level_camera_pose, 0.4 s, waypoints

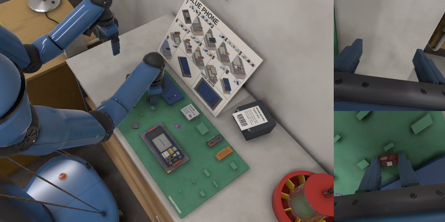R 3 1049 673, 0 100 0, -18 0 98, 33. L -181 937 854, 1 100 1, -63 0 78, 94. Base. Camera 1069, 5 86 50, 100 -6 0
R501762418500600500482500598033 L455734463501600501437500578094 B500500500

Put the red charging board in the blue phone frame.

R501759418500600500479500598028
